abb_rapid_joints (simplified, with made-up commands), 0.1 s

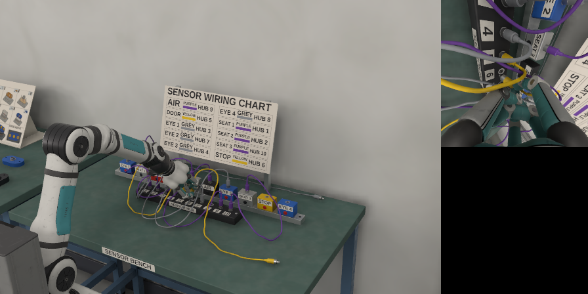R joints -2 16 107 -31 19 76, 721 -14 86, 65 -14 -75, 47 -70 54, 24, tips 0 23 109, 6 1 142, -16 -18 82, -7 11 145, -23 -8 147. Torso joints 514. Base. Camera -739 -1058 1034, 78 48 -40, 52 -85 -3
MoveAbsJ [-2.4,16.0,106.6,-31.1,19.0,76.3], v10, fine, tool0;
g_MoveTo 23.9;
Set_thumb [0.0,23.2,109.2];
Set_index [6.3,0.9,141.7];
Set_middle [-15.6,-18.2,81.8];
Set_ring [-6.6,10.8,145.0];
Set_little [-23.5,-7.8,146.8];
Set_torso [514.3];
Set_base [0.0,0.0,0.0];

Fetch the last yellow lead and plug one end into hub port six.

MoveAbsJ [-2.3,16.9,105.5,-30.8,19.0,76.0], v60, fine, tool0;
g_MoveTo 21.3;
Set_thumb [0.0,27.8,100.2];
Set_index [0.0,4.3,136.8];
Set_middle [-12.6,-16.7,93.2];
Set_ring [-1.0,5.8,140.6];
Set_little [-23.7,-7.6,146.8];
Set_base [0.1,0.0,0.0];
